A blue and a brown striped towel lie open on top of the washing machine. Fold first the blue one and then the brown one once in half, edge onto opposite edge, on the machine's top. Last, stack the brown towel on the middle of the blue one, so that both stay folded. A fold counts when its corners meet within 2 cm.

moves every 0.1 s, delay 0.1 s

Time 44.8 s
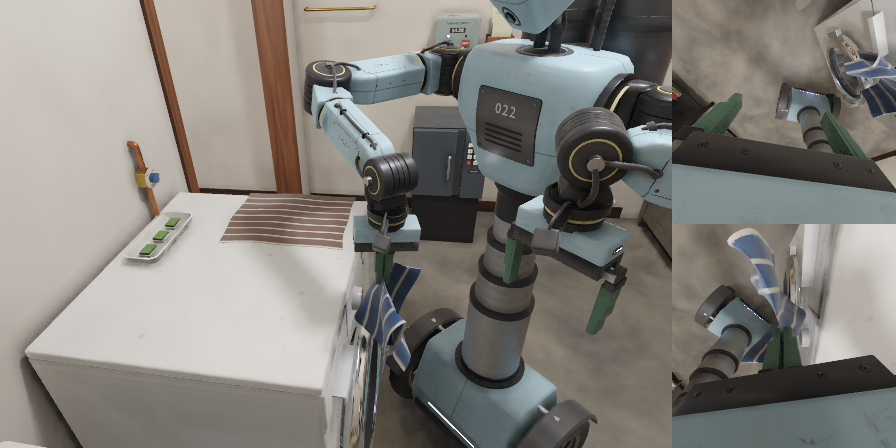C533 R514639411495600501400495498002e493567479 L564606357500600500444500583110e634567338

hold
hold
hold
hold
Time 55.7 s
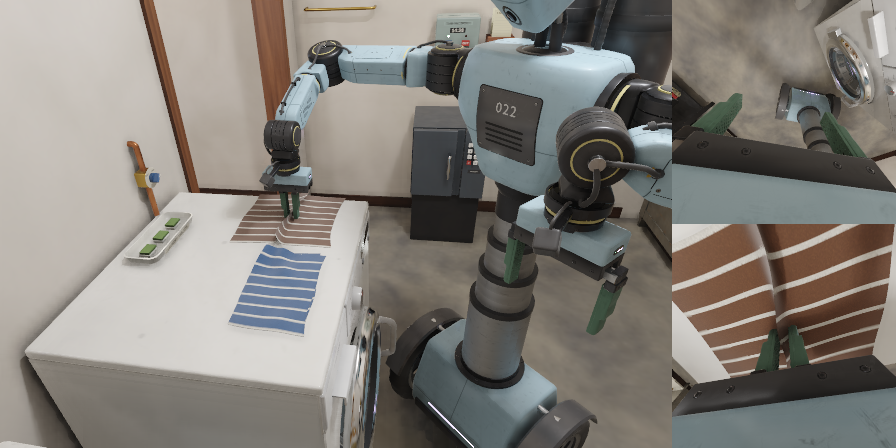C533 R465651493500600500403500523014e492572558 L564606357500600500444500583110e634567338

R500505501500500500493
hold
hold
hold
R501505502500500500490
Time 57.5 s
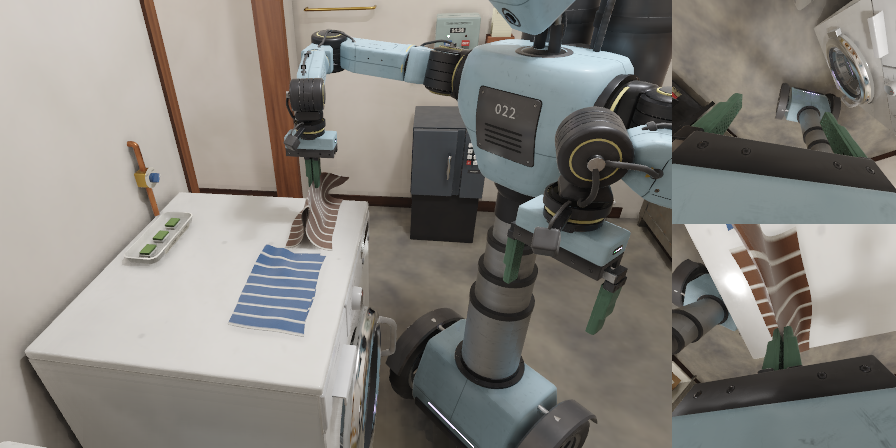C533 R484625486500600500402500521002e494564560 L564606357500600500444500583110e634567338

R532477469500496500500
R528481465500496502500
R527484460501495506500e486477449
R527484456502494510500
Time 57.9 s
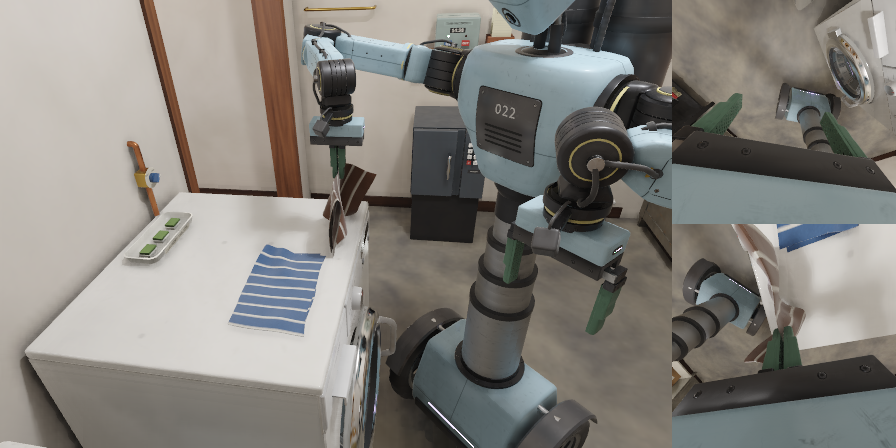C533 R499614471497600501401497515002e487555541 L564606357500600500444500583110e634567338

R527486453503494512500
R526489452504494514500
R523493453503495515500
R521496455503496514500
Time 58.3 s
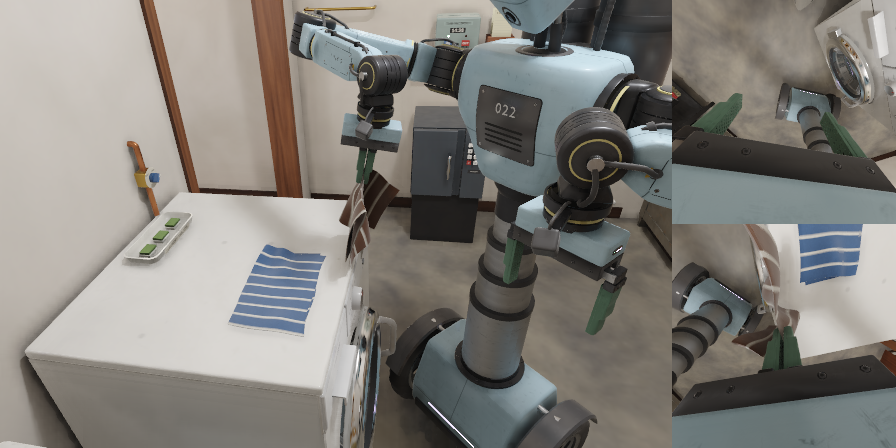C533 R511608451477597505403477505002e487545508 L564606357500600500444500583110e634567338

R517498454504497514500e524485431
R512500451504497515500
R507500450503497516500
R504500452503498515500
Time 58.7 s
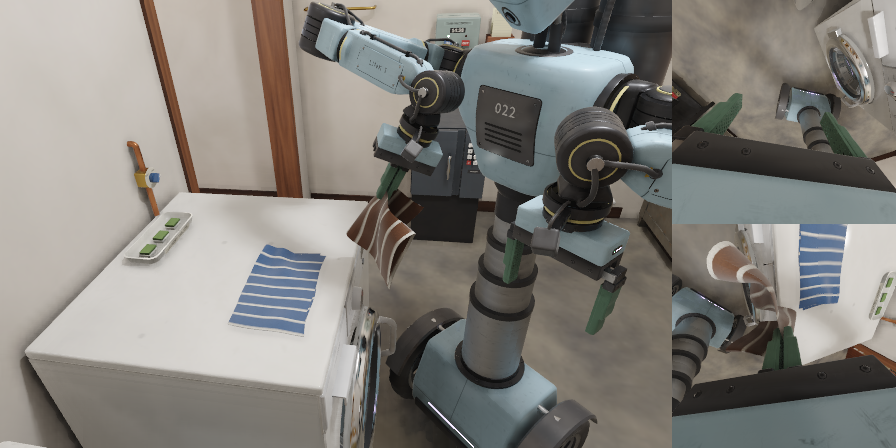C533 R517608432458590509409458499002e496541485 L564606357500600500444500583110e634567338

R502500458503498513500
R501500467502498511500
R500500482501499506500
hold
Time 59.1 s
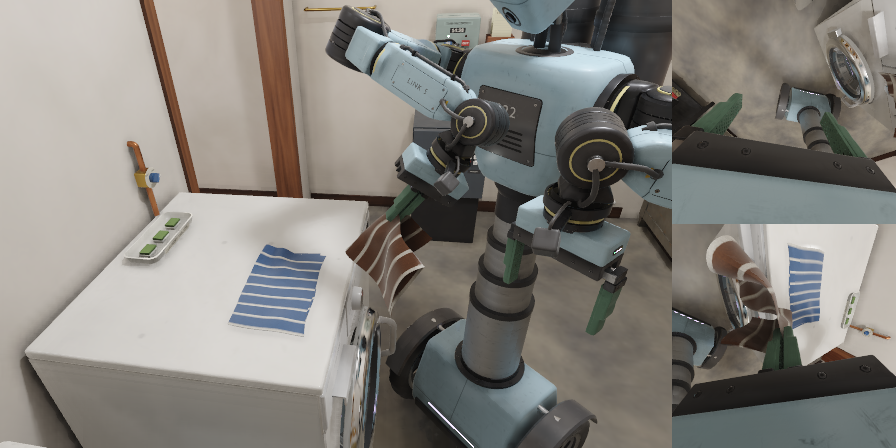C533 R518608414441580512419441495002e509541465 L564606357500600500444500583110e634567338

R499500501
hold
hold
R500500500
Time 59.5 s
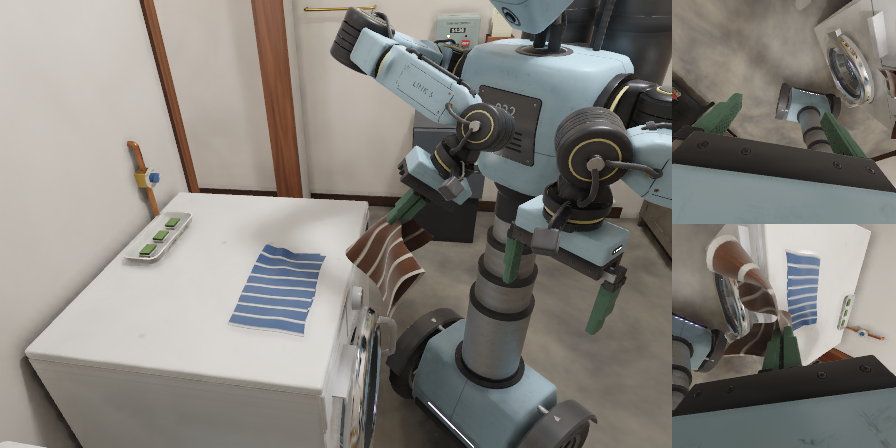C533 R518608413440579512420440495002e510542464 L564606357500600500444500583110e634567338

hold
hold
hold
hold
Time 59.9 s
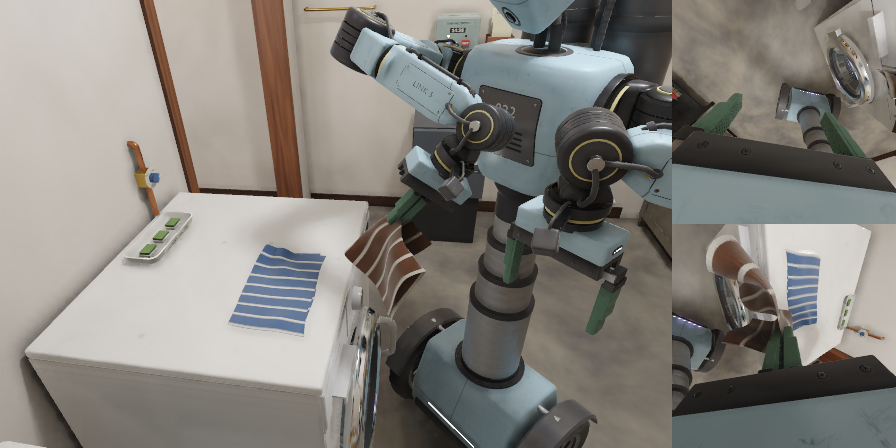C533 R518608413440579512420440495002e510542464 L564606357500600500444500583110e634567338

hold
hold
hold
hold
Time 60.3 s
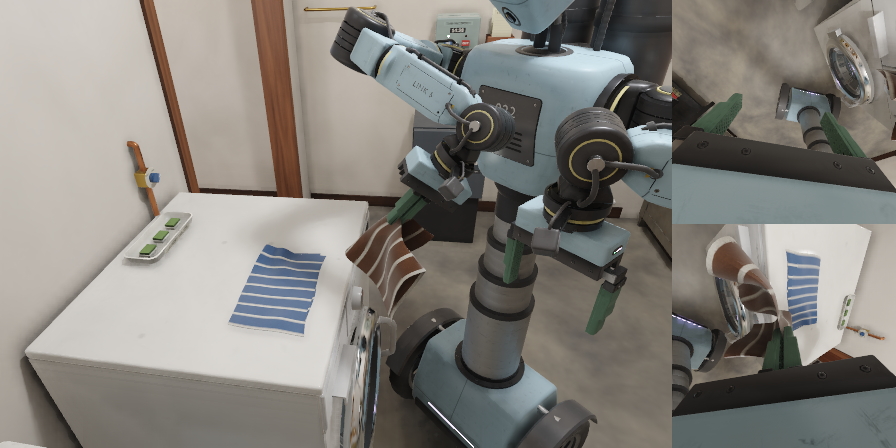C533 R518608413440579512420440495002e510542464 L564606357500600500444500583110e634567338

hold
hold
hold
hold
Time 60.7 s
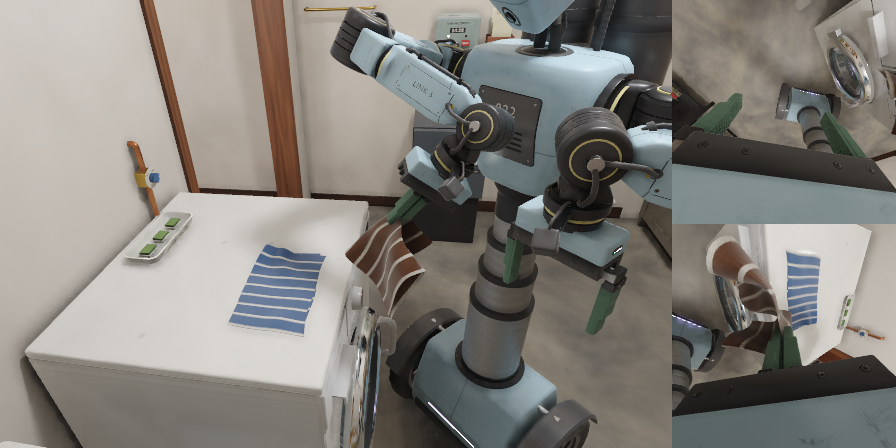C533 R518608413440579512420440495002e510542464 L564606357500600500444500583110e634567338

hold
hold
hold
hold
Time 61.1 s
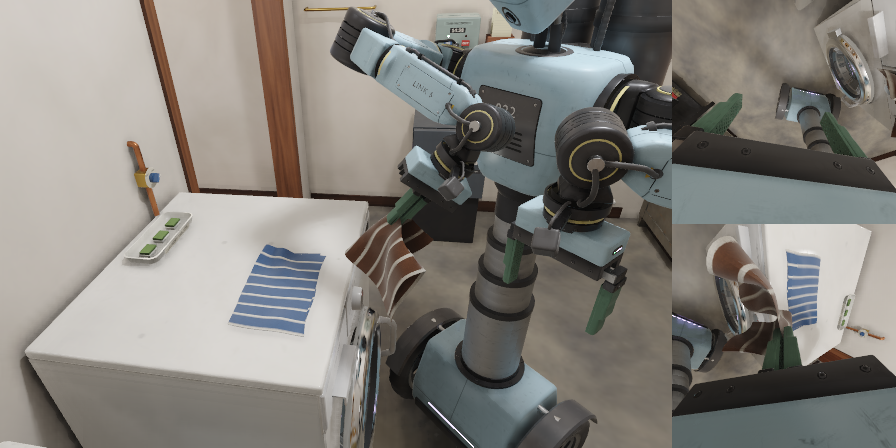C533 R518608413440579512420440495002e510542464 L564606357500600500444500583110e634567338

hold
hold
hold
hold
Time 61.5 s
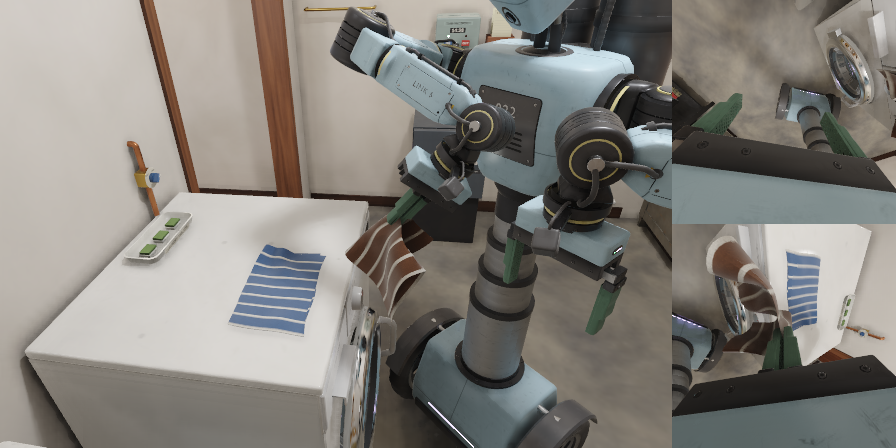C533 R518608413440579512420440495002e510542464 L564606357500600500444500583110e634567338

hold
hold
hold
R498519498497500483500
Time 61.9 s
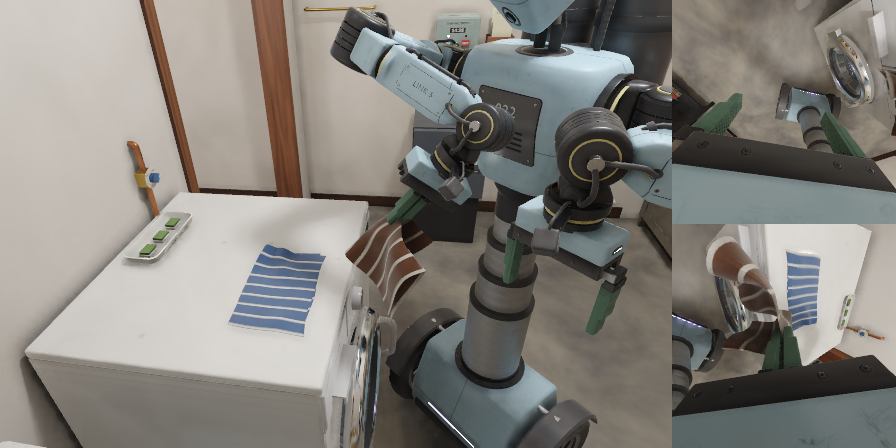C533 R518608413440579512420440495002e510542464 L564606357500600500444500583110e634567338

R496538496494500467500e462531528
R493545497493500468500e465538527
R494545497495500477500e475538521
R496543497496500483500e483536515
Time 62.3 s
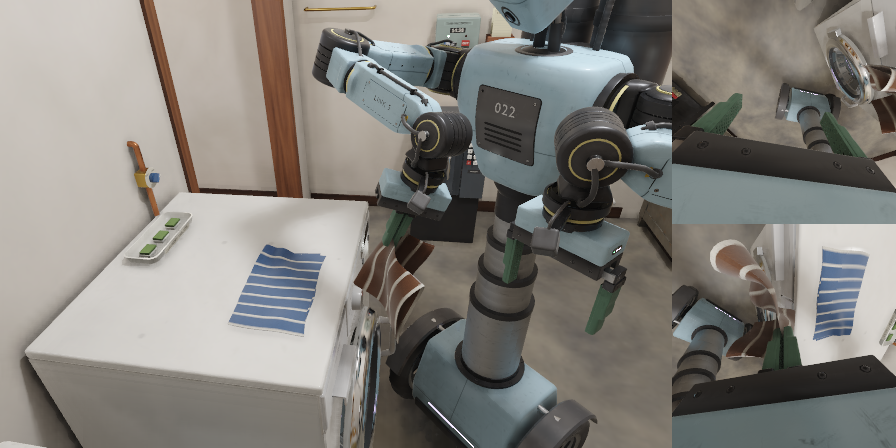C533 R517621412471595506404471498002e499552473 L563606357500600500444500583110e634567338

R494540498497500486500e487532514
R489534500497500487500e489526515
R486527502497500487500
R481520504497500487500
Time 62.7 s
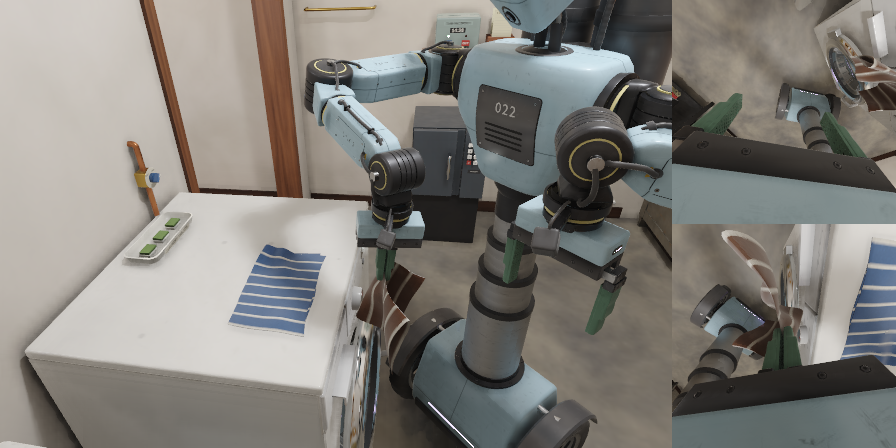C533 R514638411494600501400494499002e493567479 L563606357500600500444500583110e634567338

R476515506497500487500
R472511508497502485500
R470507508497503482500
R470504510497505480500
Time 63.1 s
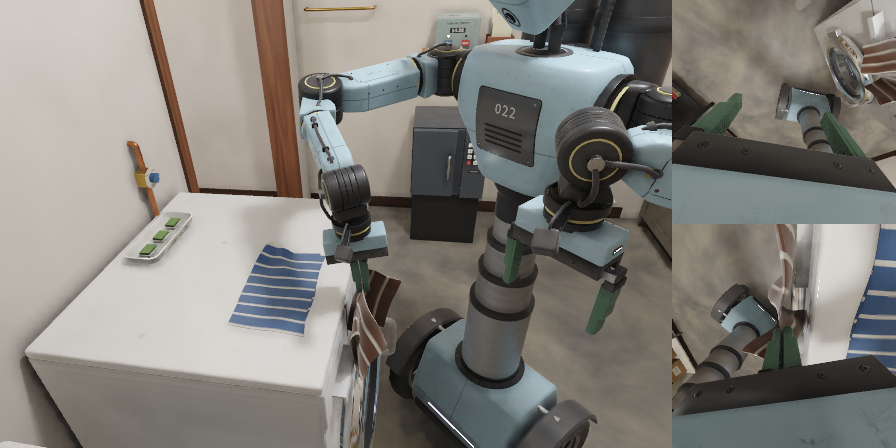C533 R504646414515599497401515500002e488576488 L564606357500600500444500583110e634567338

R471501511498506480500
R474496511500506487500
R478492509502506494500
R487494505
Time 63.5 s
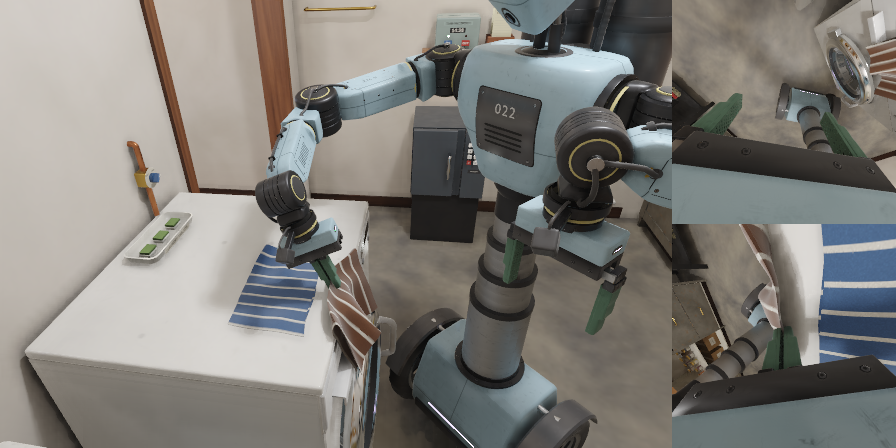C533 R491646418540591492409541507002e487583494 L564606357500600500444500583110e634567338

hold
R500500500500500500500
hold
hold
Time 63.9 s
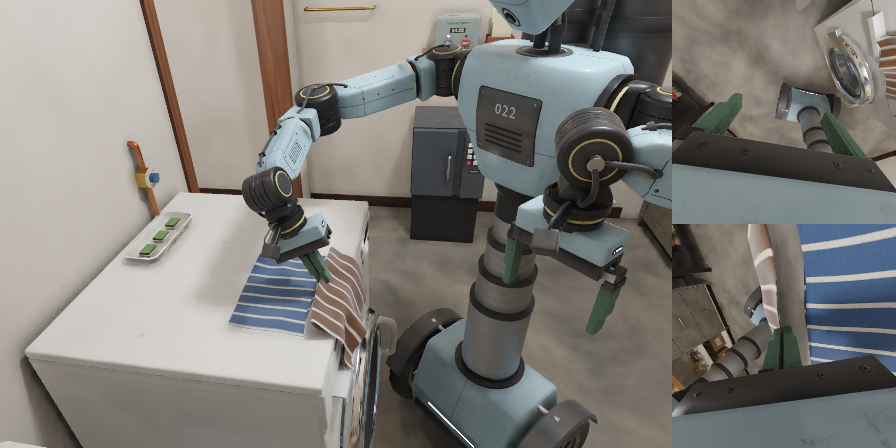C533 R488644419541591492410542510002e487582494 L564606357500600500444500583110e634567338

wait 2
R491494503501502502500
R482490506502503504500
R475491508502503504500e498488500
R473497508502503503500
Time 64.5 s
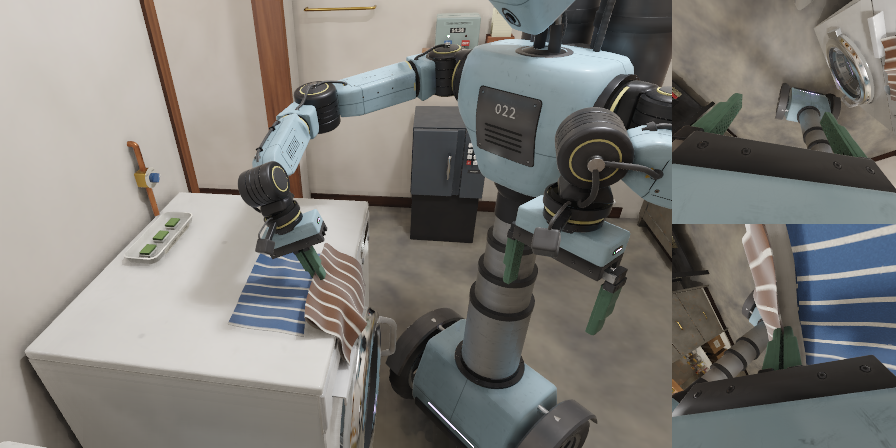C533 R484642421538592492409539513002e486580495 L564606357500600500444500583110e634567338

R470499508502502503500
R469500508502502502500
R472500507
R478500506500501501500
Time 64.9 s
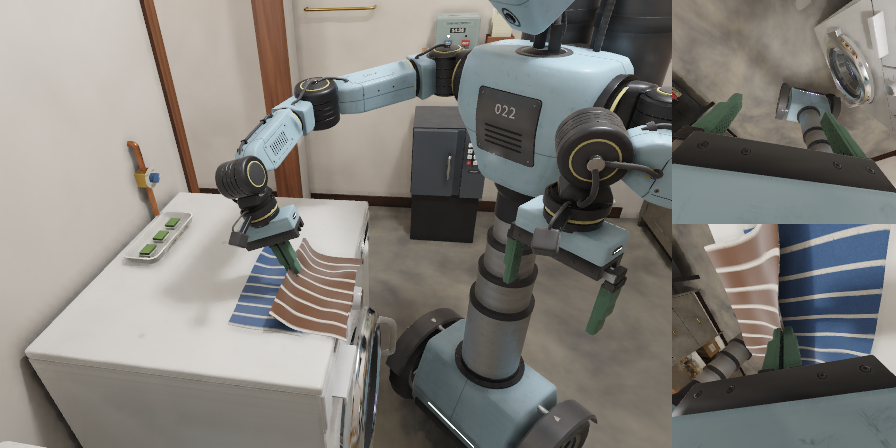C533 R471641424535594494408535517002e487578493 L564606357500600500444500583110e634567338

R488500504
R496500501
hold
hold
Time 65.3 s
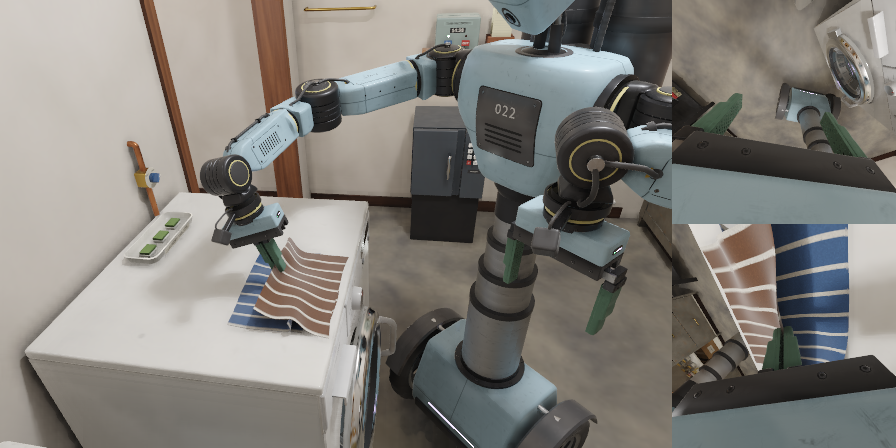C533 R465641426534594493408535518002e487579491 L564606357500600500444500583110e634567338

hold
hold
R507501498500500498500
R513501496500500496500
R516501496499500496500
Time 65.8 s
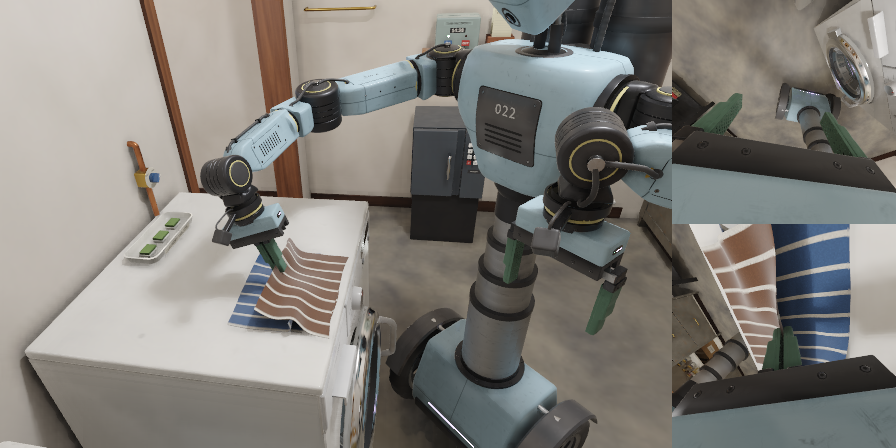C533 R467641425536593493409536518002e487579491 L564606357500600500444500583110e634567338

R514501496499500496500
R508500498
R503500499
hold
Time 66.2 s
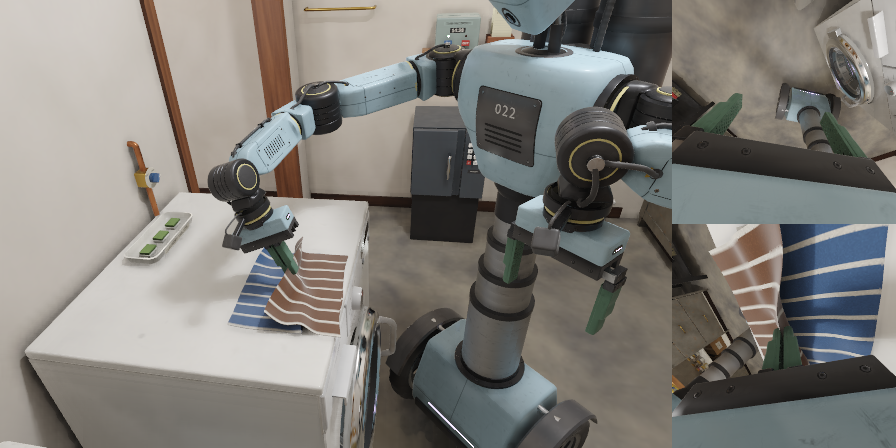C533 R471642424540592493410540517002e487580491 L564606357500600500444500583110e634567338

hold
hold
hold
hold
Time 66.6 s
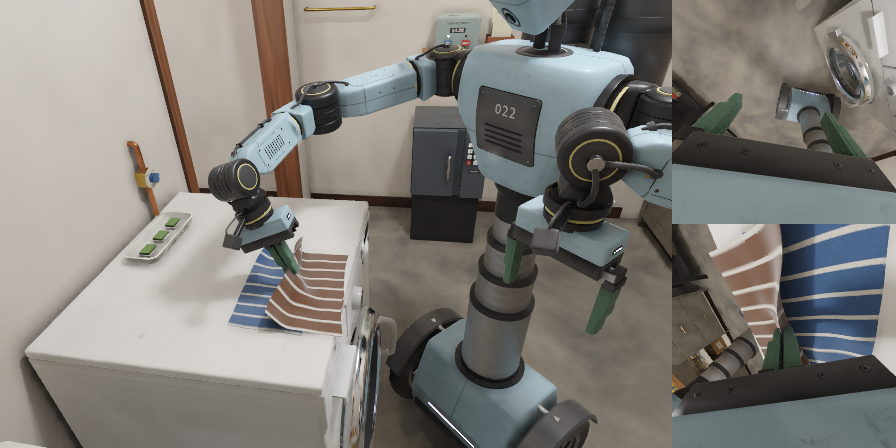C533 R471642424540591493410540517002e487580492 L564606357500600500444500583110e634567338

hold
hold
hold
R496505501499500498500
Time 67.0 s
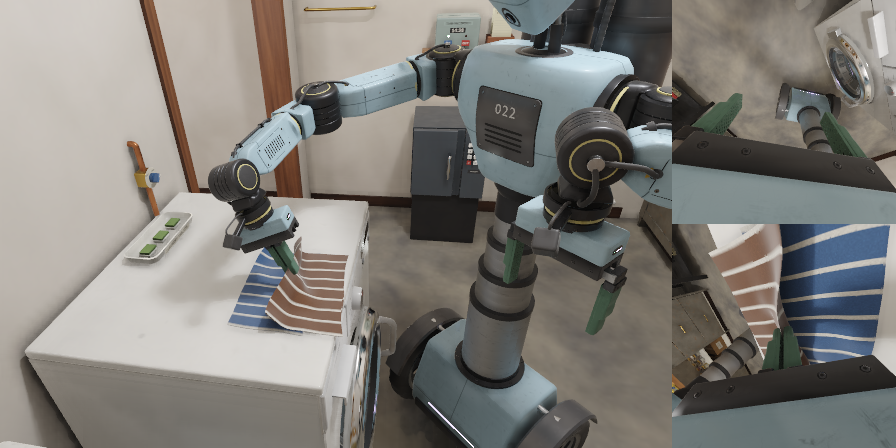C533 R471642424540591493410540517002e487580492 L564606357500600500444500583110e634567338

R491510501499500497500
R489511501 L500500500
R488508501500500499500
R486505503501500502500
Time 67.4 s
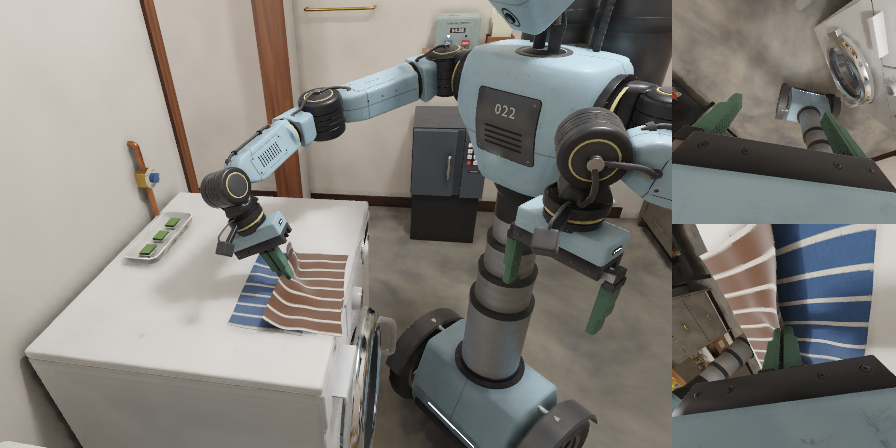C533 R468645425542590492411543517002e489583488 L564606357500600500444500583110e634567338

R485502503501501505500
R486500502501501507500
R488500503501500507500
R493500501
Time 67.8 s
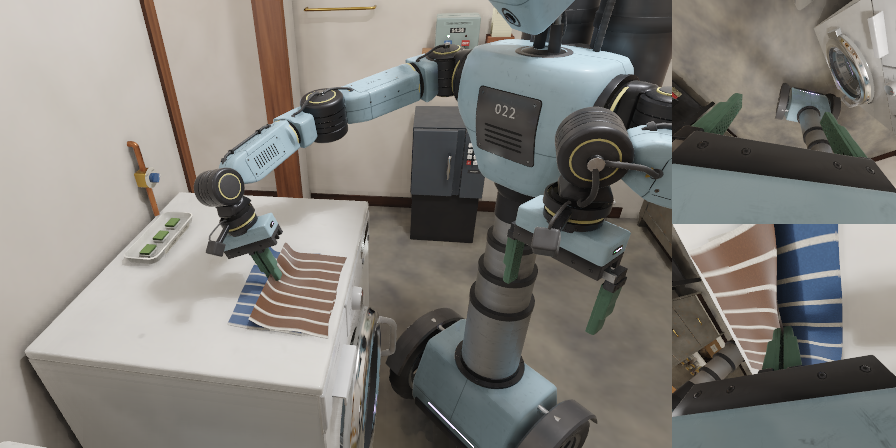C533 R462646426536593493409536518002e490582485 L564606357500600500444500583110e634567338

hold
hold
hold
R494499502501500504500
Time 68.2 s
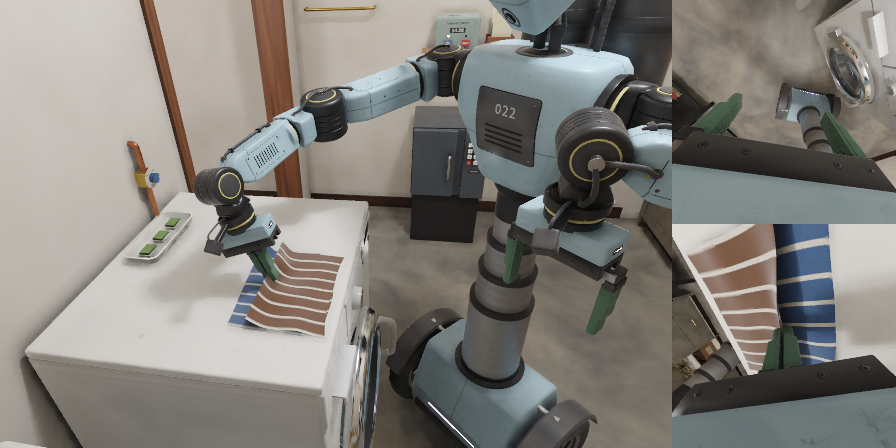C533 R460646426534594493408535518002e490582485 L564606357500600500444500583110e634567338

R488498503502500507500
R485498504502500508500
R485500503501500508500
R486503503501500508500
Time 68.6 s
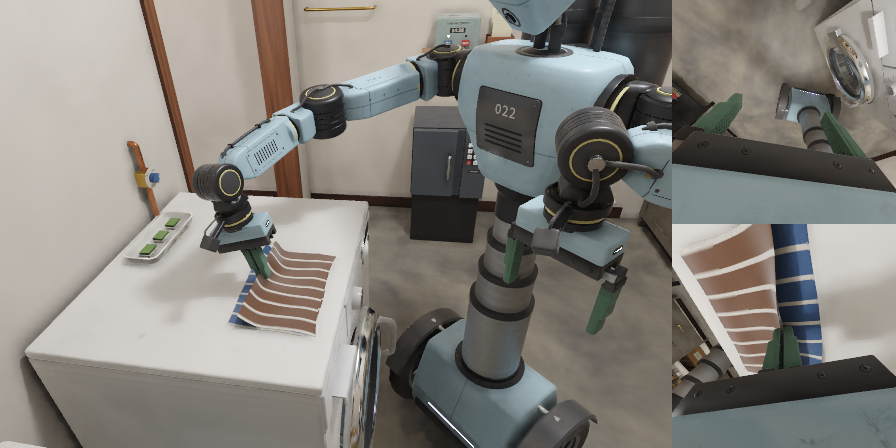C533 R455646427523597495405524518002e489580486 L564606357500600500444500583110e634567338

R488504502501500507500
R493502501501500504500
Re501496499
R499500500
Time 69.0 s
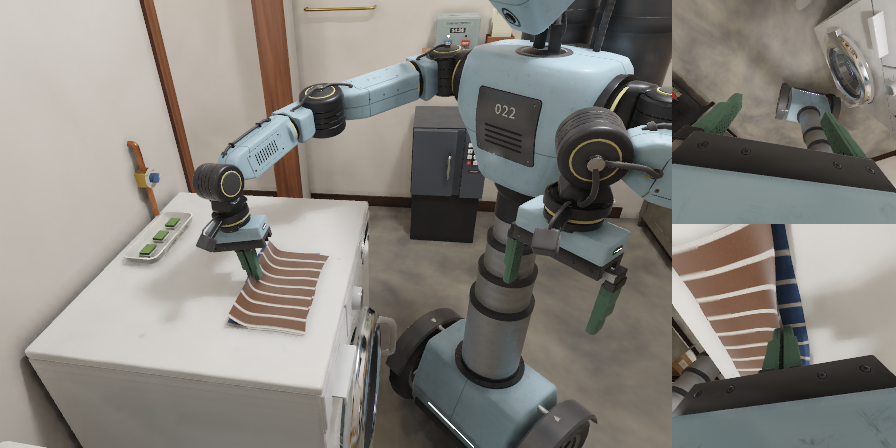C533 R451647428517598497403518518002e489580486 L564606357500600500444500583110e634567338

hold
hold
hold
hold
R500498501500500500540
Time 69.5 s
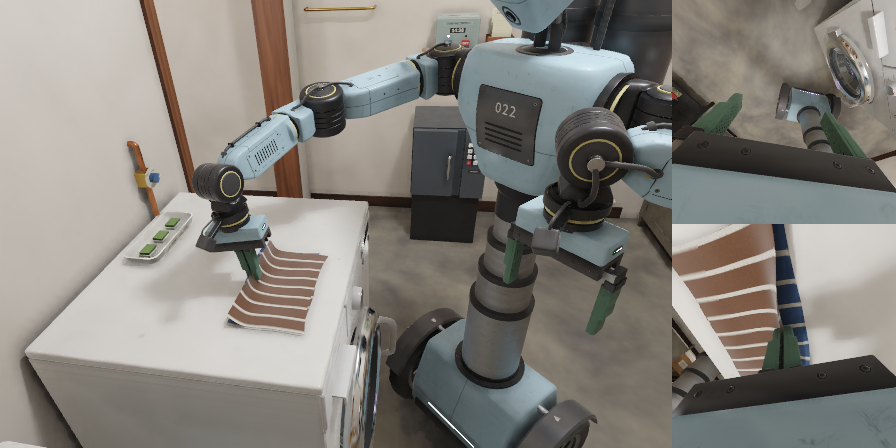C533 R451647428517598497403517518002e490579486 L564606357500600500444500583110e634567338

R500497500500500500540
R500498500500501500540
R500499500500500500530
R500500500500500500500
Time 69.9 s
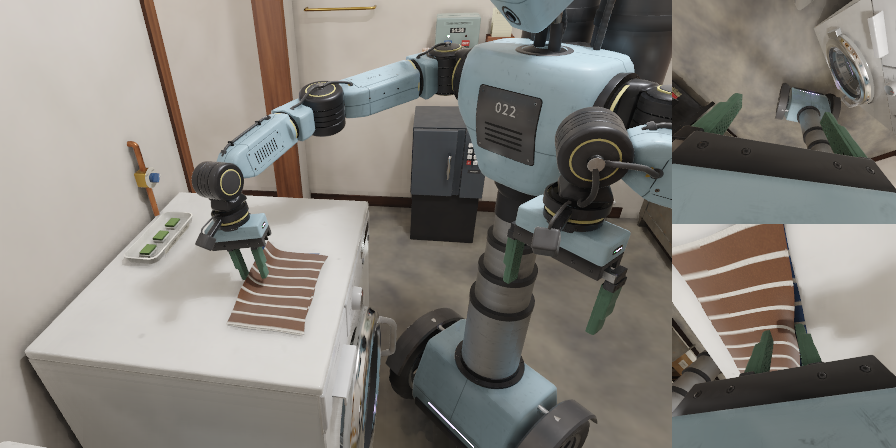C533 R451646428517598497403518519047e489579486 L564606357500600500444500583110e634567338

hold
hold
hold
hold
R493489501501500503500
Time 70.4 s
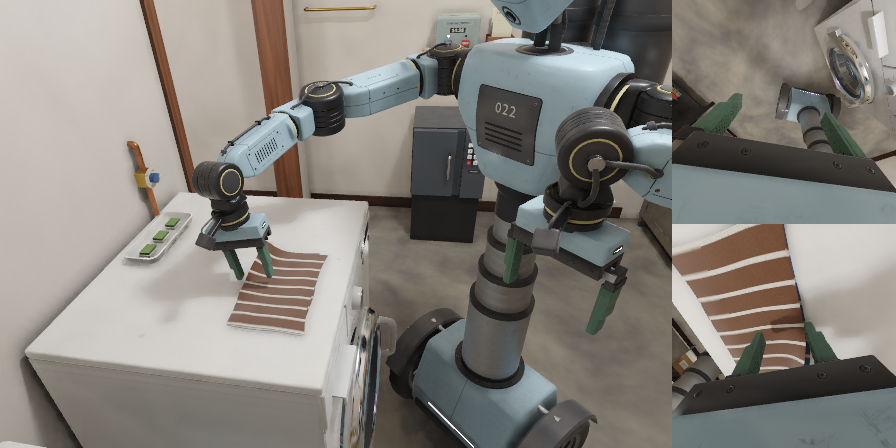C533 R451646428517598497403518519055e489579486 L564606357500600500444500583110e634567338

R488479503501500506500
R491479508501500506500
R497487516501500505500
R507492525501500505500
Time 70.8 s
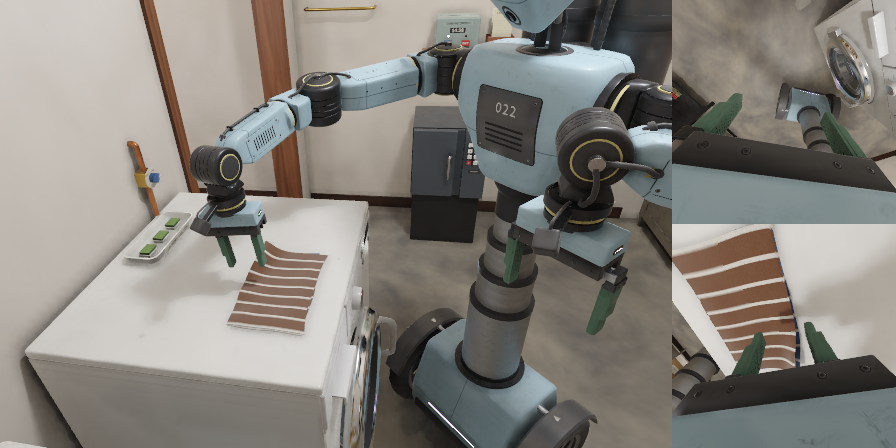C533 R448639430510600498402510519055e488575489 L564606357500600500444500583110e634567338

R517494532501500504500e487486551 Le501500500
R524495538501500503500e491486555
R530496544501500503500e495489558
R533497547501500503500e500492560
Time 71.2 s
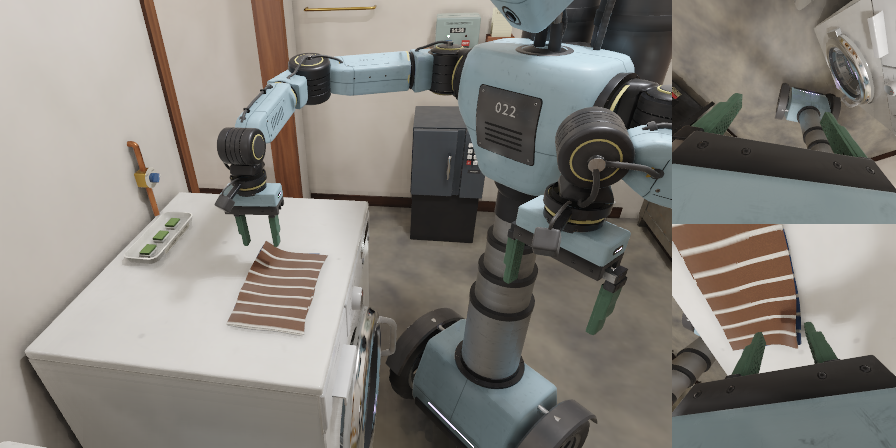C533 R456636445503600499402503519055e483569510 L564606357500600500444500583110e634567338

R530497543500500502500e504492552
R524498533500500501500
R513498516
hold
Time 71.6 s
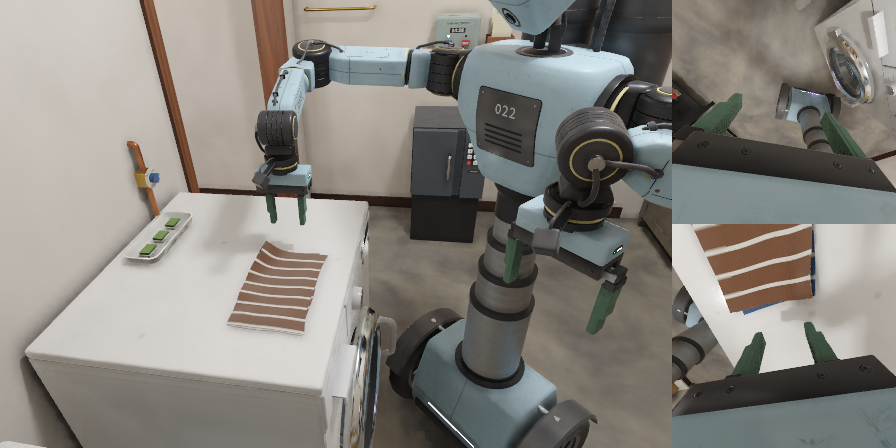C533 R468635462499600499402500519055e483566533 L564606357500600500444500583110e634567338

R500501500501500499500
hold
R502495503500500500525
R511481512
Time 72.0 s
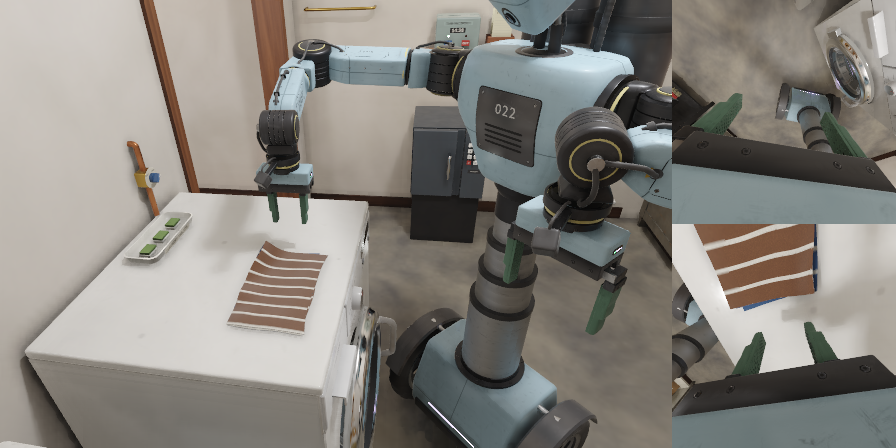C533 R468635462500600500402500519055e484566534 L564606357500600500444500583110e634567338

R520466521
R526457527
R528455528
R525460525
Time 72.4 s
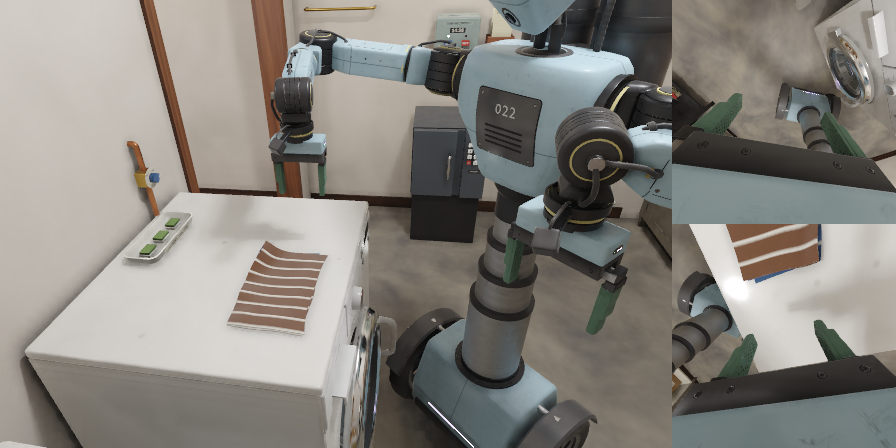C533 R477619471499600499402500519080e487561544 L564606357500600500444500583110e634567338

R519469519
R510485510
hold
R500500500
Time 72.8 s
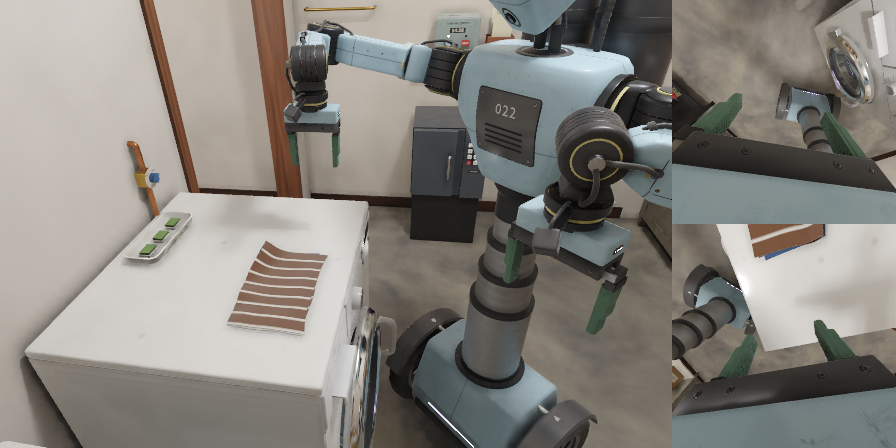C533 R484609478500600499402500519080e491558553 L564606357500600500444500583110e634567338

hold
R500500500501500500500
hold
hold
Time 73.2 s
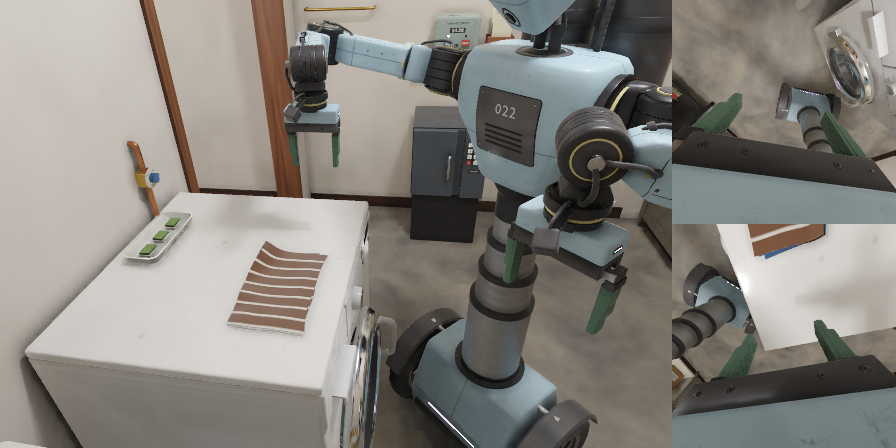C533 R484609478500600500402500519080e490558552 L564606357500600500444500583110e634567338

hold
hold
hold
hold
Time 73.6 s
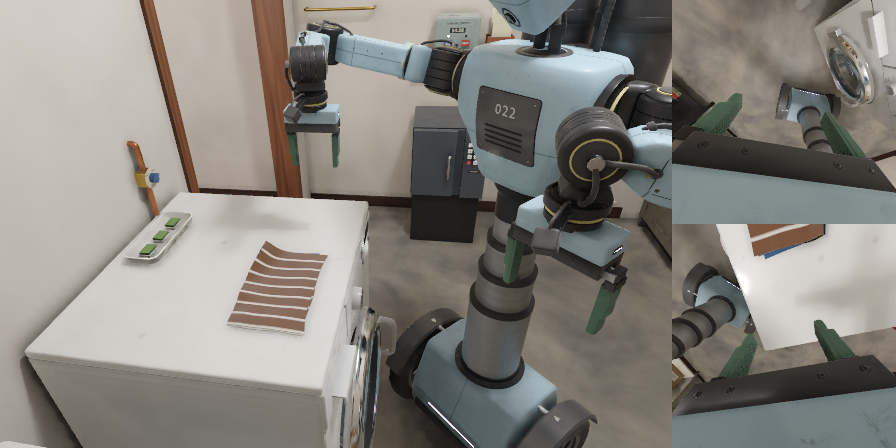C533 R484609478500600500402500519080e490558552 L564606357500600500444500583110e634567338

hold
hold
hold
hold
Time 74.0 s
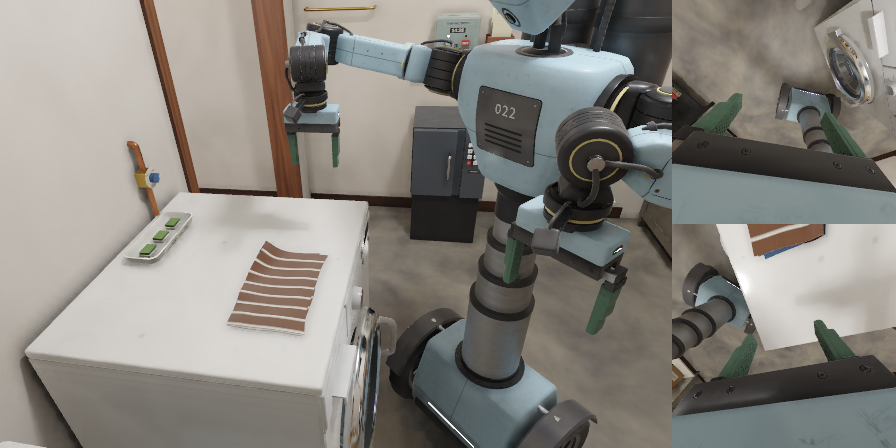C533 R484609478500600500402500519080e490558552 L564606357500600500444500583110e634567338

done
